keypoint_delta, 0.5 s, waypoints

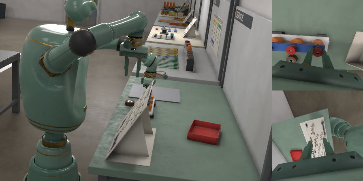R 18 391 1497, 0 100 0, -99 0 12, 36. L 127 659 2022, 0 100 0, -26 0 -96, 29. Base. Camera 769, 3 30 96, 100 -9 0

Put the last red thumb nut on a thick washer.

R501499500496501500496500500 L500501500459499512540499487 B500500500
